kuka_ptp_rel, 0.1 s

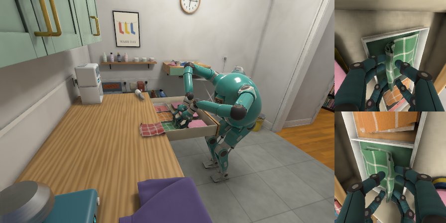R joints 140 27 -121 96 -108 41 103, 573 69 803, 49 17 -85, -85 -11 -51, 20, tips 0 -19 145, 12 16 146, -12 19 147. L joints 95 68 -72 117 -124 64 70, 573 146 803, 50 -16 -85, 85 -10 52, 19, tips 0 19 146, 12 -16 146, -12 -19 147. Torso joints 372. Base. Camera 940 1108 1433, -24 -86 -44, -97 25 3

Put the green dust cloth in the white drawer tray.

R: PTP_REL {A1 0.29, A2 0.17, A3 0.14, A4 0.42, A5 0.10, A6 0.20, A7 0.10}
R: GRIP(24.2)
R: SET_index({index_x 0.0, index_y 1.0, index_z 0.2})
L: PTP_REL {A1 0.14, A2 0.17, A3 0.14, A4 0.29, A5 0.22, A6 0.22, A7 0.04}
L: GRIP(23.0)
